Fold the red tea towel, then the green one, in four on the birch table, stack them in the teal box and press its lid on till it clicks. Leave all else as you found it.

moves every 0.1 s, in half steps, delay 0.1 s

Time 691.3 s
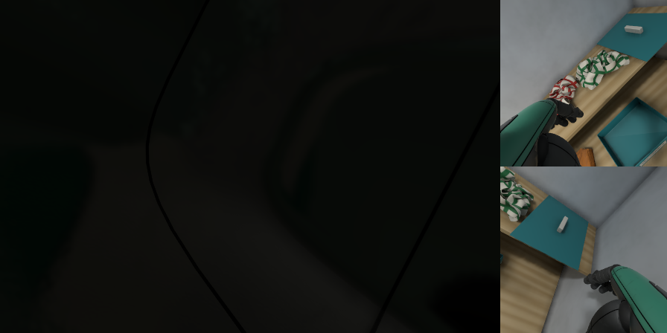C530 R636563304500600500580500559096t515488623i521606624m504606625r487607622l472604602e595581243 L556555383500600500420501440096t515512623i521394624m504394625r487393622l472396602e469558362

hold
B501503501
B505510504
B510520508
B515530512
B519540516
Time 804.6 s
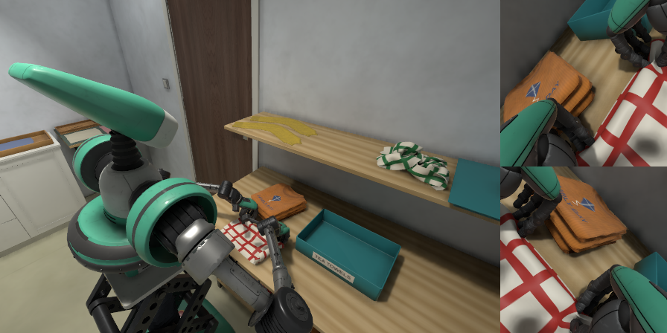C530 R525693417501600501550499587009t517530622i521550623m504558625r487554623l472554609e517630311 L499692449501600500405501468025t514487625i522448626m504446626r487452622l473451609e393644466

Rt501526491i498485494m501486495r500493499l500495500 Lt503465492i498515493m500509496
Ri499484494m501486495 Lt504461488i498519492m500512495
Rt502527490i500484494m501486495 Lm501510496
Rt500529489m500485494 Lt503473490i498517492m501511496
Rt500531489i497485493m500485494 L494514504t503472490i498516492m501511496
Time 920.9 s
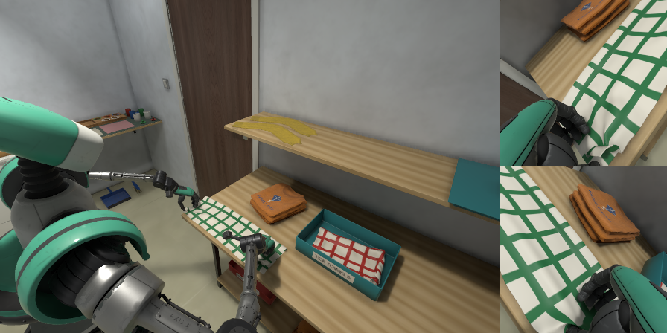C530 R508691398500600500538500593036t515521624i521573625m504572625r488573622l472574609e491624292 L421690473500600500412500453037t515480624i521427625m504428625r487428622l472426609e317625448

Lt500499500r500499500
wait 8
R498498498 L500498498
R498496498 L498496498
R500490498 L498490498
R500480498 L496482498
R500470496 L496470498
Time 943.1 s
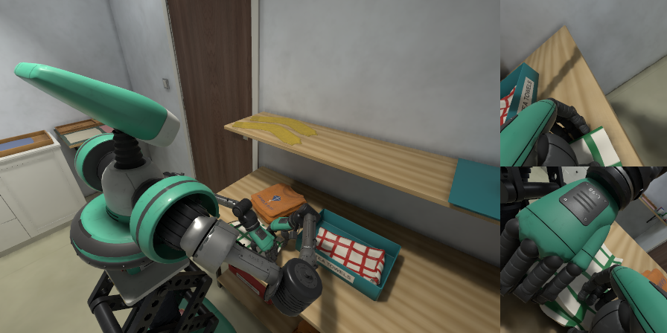C530 R527689413499600501414499551041t515519625i521574625m504575626r488574622l472576610e525626326 L511689393501600499422501563040t515481624i521426625m504427625r488428622l472423609e420643453

hold
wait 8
R500498500 L500498500
R500492500 L500492500e502494508
R500484498 L500484498
R502474498e506484494 L502474498
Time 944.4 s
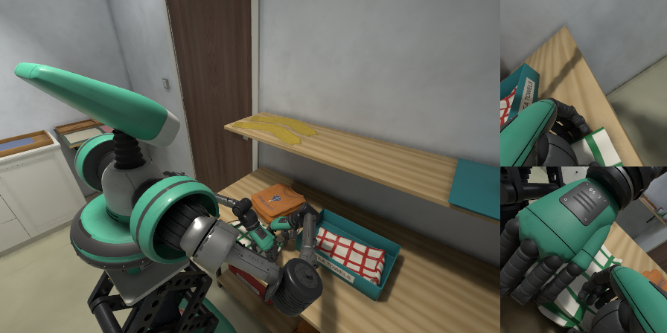C530 R527687413499600501414498551040t515519624i521574625m504575626r488575622l473577609e525625326 L511688393501600499422501563040t515481625i521425625m504426625r488425622l472423609e420642454

R504464496 L502464498
R508458492500504500500 L498458502500496500500
R514456486500510500500 L492456506500492500500
R524456476500518500500 L482454516500484500500
R534458468500526502500 L472456526500476500500
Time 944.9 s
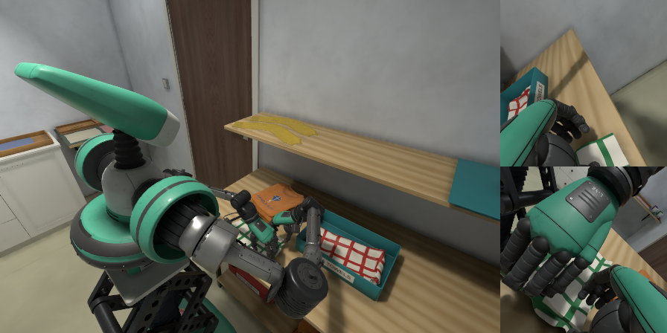C530 R531677410499600501418499557040t515519624i521574625m504575626r488575622l473577609e527619321 L509677395502600499418502557040t515481625i521425625m504426625r488425622l472423609e420640457

R545458459500534502500 L460458535500470500500
R551460453500540500500 L453462541500466500500
R549464455500540500500 L455466539500466500500
R540470463500534500500 L462470534500470502500
R530478472500524500500 L472478524500480502500
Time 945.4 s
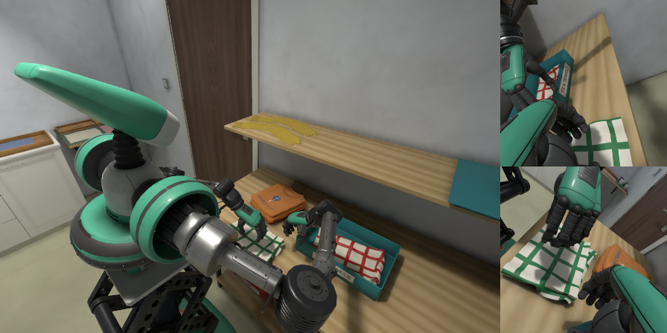C530 R543667399499600502441498581040t515519624i521574625m504575626r488575622l473577609e524605307 L498667404503600499405503531040t515481625i521425625m504426625r488425622l472423609e409641464

R520486482500514500500 L484486516502488502500
R510494492 L492494508502494502500
R504498498498502500500
L500500500500500500500
hold
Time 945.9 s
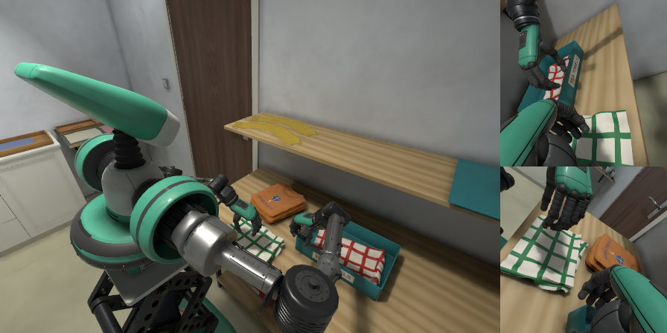C530 R546665396499600501447498585040t515519624i521574625m504575626r488575622l473577609e524602305 L496665407502600500403502525040t515481625i521425625m504426625r488425622l472423609e408641465

R498500500t500498500i500503501m500503500r500502500l500503500 L498500502t500502500i500498500m500497500r500497500l500498500
R494498504500504500500t500495500i500505501m500505500r500505500l500506500 L498498510500498500500t500505500i500495500m500494500r500494500l500495500
R488498508500510500500i500505500 L496498524500494500500t500505500l500495500
R478498518500518500500 L493496544500490500500
R470496526500524500500 L491496564500488502500
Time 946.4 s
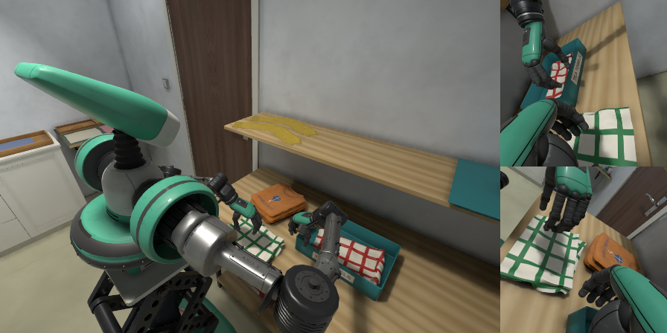C530 R543665398499600501453498588050t515514624i521579625m504579626r488580622l473582609e523601304 L495665412502600500402502521050t515485625i521421625m504420625r488420622l472418609e405641467

R462494532500530500500 L489496582500484502500
R456494533498536500500 L487494594500482502500
R454494535498538498500 L485494598500480502500
R456494537498538498500 L487496594500480502500e458480527
R460502535500540500500 L493502580500476500500
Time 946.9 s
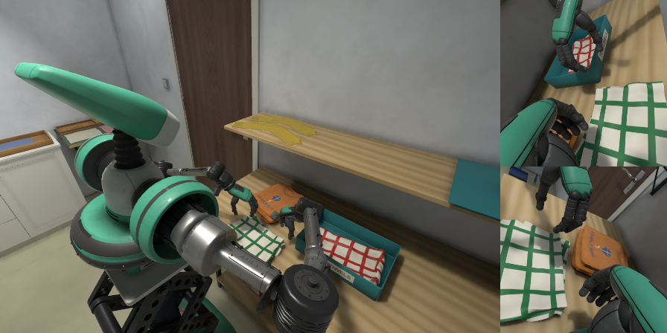C530 R532663407501600500484500599050t515514624i521580625m504580626r488580622l473582609e523600303 L492663436500600500400500505051t515486625i521421625m504420625r488420622l472418609e393637474

R466510532500542500500 L499510564502470500500
R476522528500544500500 L507524542502464502500
R484530526500546500500 L512532522502460502500
R488536522502544500500 L516534504500460500500
R494532518502538500500 L516534496500462500500
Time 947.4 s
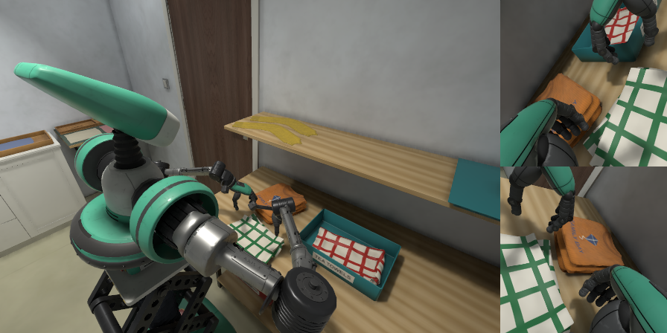C530 R526670415500600500524500597050t515514624i521580625m504580626r488580622l473582609e524608307 L494670446500600500404500472051t515486625i521421625m504420625r488420622l472418609e392640472

R496524512500528500500 L512526494502472500500
R498516508500520498500 L508516496502484500500
L504506498502492500500
hold
L500500500500500500500
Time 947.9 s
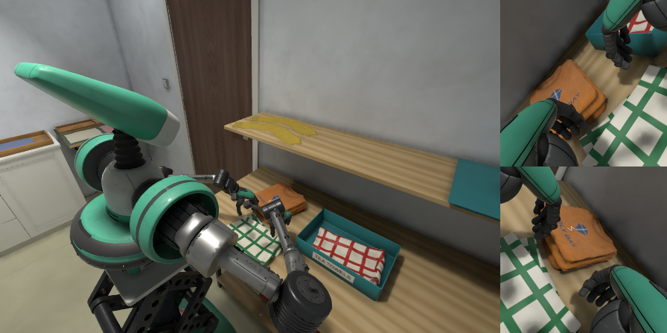C530 R525673417500600500538499592050t515514624i521580625m504580626r488580622l473582609e524614310 L496674445500600500409500458051t515486625i521421625m504420625r488420622l472418609e396643468

hold
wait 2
R500506500e504494502 L498506500
R498516500e502500504 L498514500
R500526500 L498526500
R498536500 L500536498
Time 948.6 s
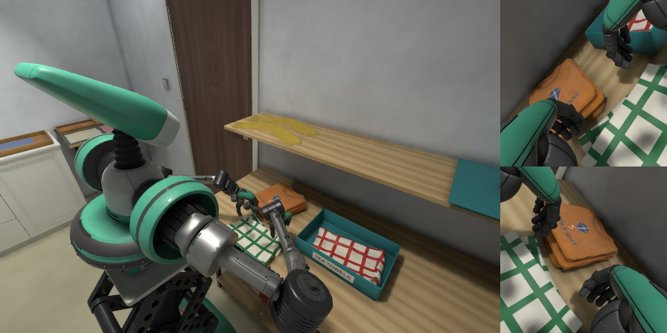C530 R525676417500600500538500592050t515514624i521580625m504580626r488580622l473582609e524614310 L495676446500600500409500458051t515486625i521421625m504420625r488420622l472418609e395644468

R498542500500498500500 L498544496
R498544500 L498544498
R498540500 L498540500
R498534500 L498534500e494504498
R498528500 L500528498e496502500
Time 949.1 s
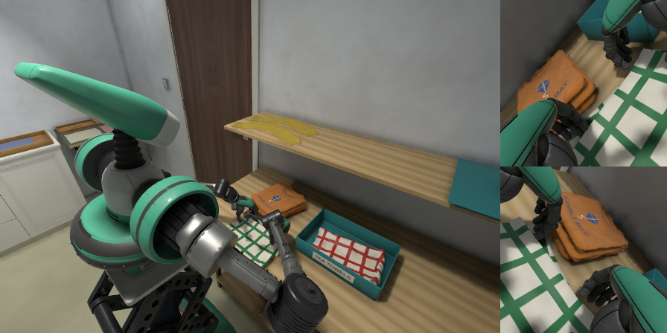C530 R525687417500600500537500593050t515514624i521580625m504580626r488580622l473582609e522619312 L495687445500600500409500458051t515486625i521421625m504420625r488420622l472418609e392646466

R500526500 L500526500500500498500
R500522500 L500526498
R500520500 L500520500
R500514500 L498516500
R500512500 L498520500
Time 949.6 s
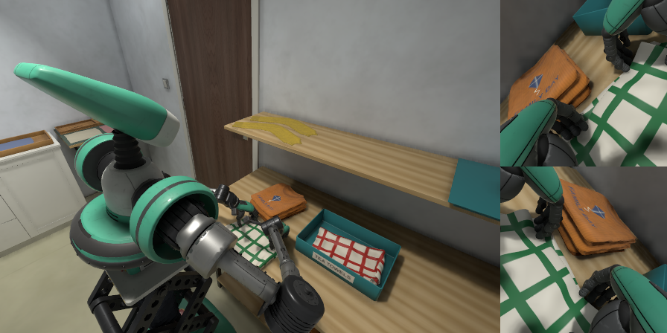C530 R525692417501600500537499593051t515514624i521580625m504580626r488580622l473582609e522622313 L495692445501600500409501458051t514487624i521421625m504420625r488420622l472418609e392647465

Li500499500
hold
hold
Li501498500
R502512498502500500500t501506500i500495500m500494499r500495500l500496500 L498518500t501495500i500504500m500505500r500505500l500505500
L498516500
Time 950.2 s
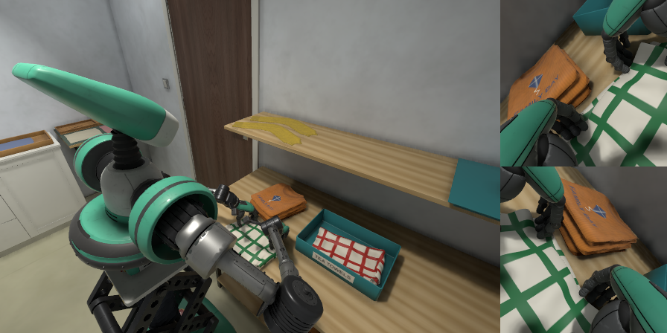C530 R524693417500600500537500593049t514514624i521579625m504578625r488579622l473582609e522622313 L495692445501600500409501458051t514487624i521421625m504421625r488420622l472419609e392647465

Ri500495500m500495500r500495500 L498514500i500505500r500505500l500505500
Ri500495500m500496500r500495500l500496500 Lt501495500i500504500m500505500r500505500l500505500
Ri500495500m500496500r500495500 Li500504500r500505500l500505500
Rt501501500i500495500m500495500r500495500l500496500 Lt501499500i500504500m500504500r500505500l500505500
Ri500495500m500495500r500495500l500496500 Li500504500m500505500r500505500l500505500
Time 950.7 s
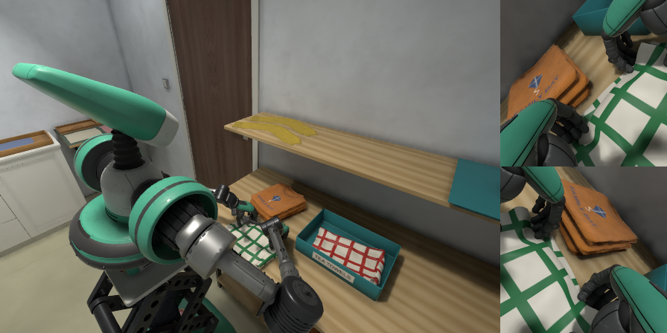C530 R524693417500600500537500593041t514515624i521571625m504571625r488571622l473575609e522622313 L495692445501600500409501458045t514486624i521426625m504427625r488429622l472428609e392647465

Ri500495500m500495500r500495500l500496500 Li500504500r500505500l500505500
Ri500495500m500495500r500495500l500496500 Li500504500m500505500r500505500l500505500
Ri500494500m500495500r500495500l500496500 Li500504500m500505500r500505500l500505500
Ri500494500m500495500r500495500l500495500 Li500504500m500505500r500505500l500505500
Ri500493500m500495500r500495500l500495500 Li500505500m500505500r500505500l500506500
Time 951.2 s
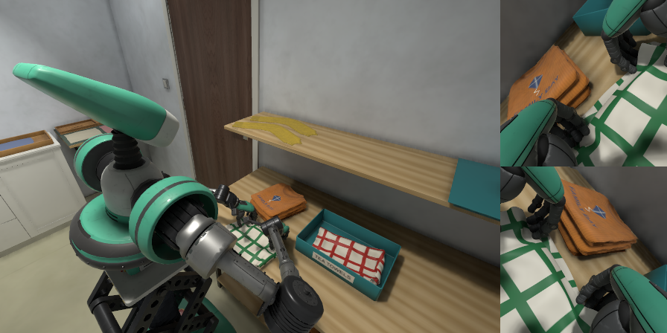C530 R525693417500600500537499593035t514514624i521565626m504563625r488563622l473569609e522622313 L496692445501600500409501458042t514487624i521430625m504432626r488437622l472435609e392647465

Ri500493499m500495500r500495500l500495500 Li500505500m500506500r500506500l500506500
Rt501502500i499492499m500495500r500495500l500494500 Li500505500r500506500l501506500
Ri499492499m500495500r500495500l500494500 Li500505500m500506500r500506500l501506500
Rm500494500r500495500l500494500 Li500506500m500501499r500506500l500506500
Ri500497499m500494500r500495500l500494500 Li500506499r500506500l500506500
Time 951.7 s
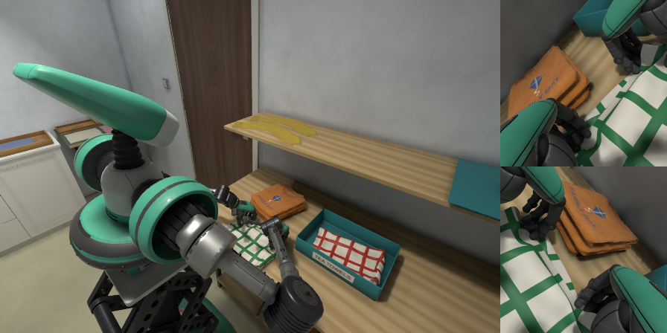C530 R525693418500600501537499593029t514513624i521559626m504556626r488555622l472560610e522622313 L496692445502600500409502458038t514488624i521435626m504435626r488445622l472445609e392647465

Rm500494499r500495500l500494500 Li500505499r500506500l500506500
Rm500493499r500495500l500494500 Lt502484499i500508498m500504499r500495499l500494500
Rt501510500i499495499m501498499l500495500 Lt503472495i499513496m500507498
Rt502523497i499488496m501496497l500496500 Lt504463491i499519493m500510497r500494500
Rt504534492i498482493m501494496r500498500l500497500 Lt503468490i499519493m500509497r500501500l501500500
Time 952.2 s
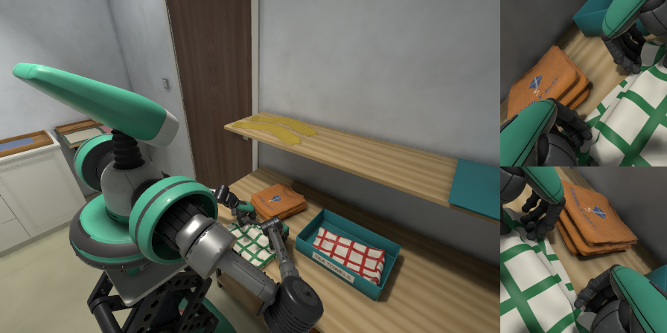C530 R524693417500600501537499593021t514518624i521558626m504549624r488549622l472551610e522622313 L496692445502600500409502458011t516467622i521441625m504442623r488443621l472441609e392647465

Rt504535490i498480492m501492496 Lt502480493i499518494m500508498r500504500l500504500
Rt503527491i498482493m500492497 Li498516495m500508499r500505500l500505500
Rt502521493i500483494m500493498r500498499 Lt502486495i498517494m501508498r500505500l500505500
Rt502522492i501482493 Lt502484494i498517494m501509498r500505500l500505500
Rt502523491i503480493 Lt502483493i498518493m501510497r500505500l500505500
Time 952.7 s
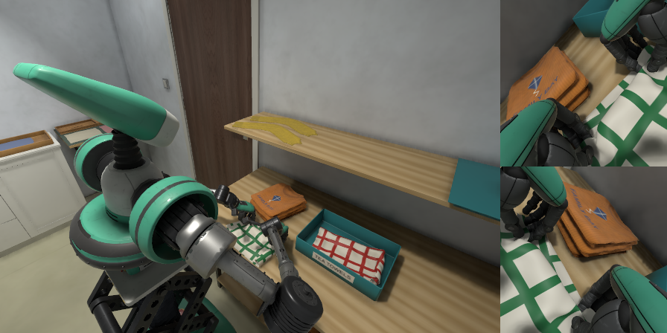C530 R524693418500600502536498593000t516534622i517552625m503544623r488548622l472550610e521622313 L496692445502600500409502459000t516460620i522446625m505446624r487449622l472448610e392647465

Rt502524491i502480492 Lt502482493i497519493r500504500
Ri499480491 L494514504t502481492i498519493m500511496
Rt501525490i499480491 Lt502480492i499519493
Rt501526490 Lt502479491i499520492m500511496
Lt503478490i500520491m501511495
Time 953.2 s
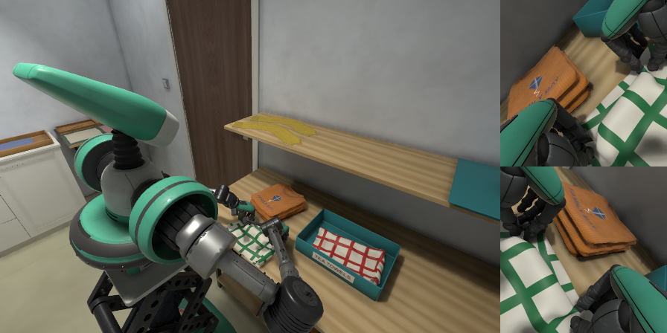C530 R524692418500600502537498593000t517534623i521550625m503544624r487548622l472550610e522622312 L496691445502600500409502459000t516461622i519448626m503449625r487453622l472451610e392647465

R504506494 L494508502t503477490i500521491m501511495
R502498494 L494500502m502511495
R502482496t501526489 L496486500t502476490
R500466496 L496472498
R498452496 L494456498t503475489
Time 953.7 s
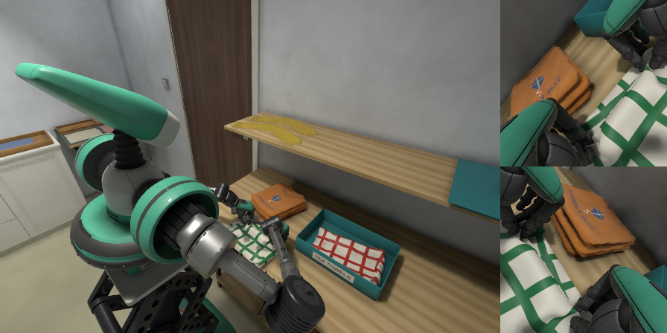C530 R525689417500600501537499593000t517534623i521550626m503545624r487548622l472550610e522619311 L495688445501600500409501458000t516462622i520449626m506450626r487453622l472451610e392647466

R494442498 L494446500i499521490m499511494
R492434502 L492438504
R490430506502500500500 L490432506502500498500e502480520
R486426510504500498500 L486424512502500496500t502475489m503509496e496476524
R482420514506500498500 L482420516502500494500i498522490e492476524
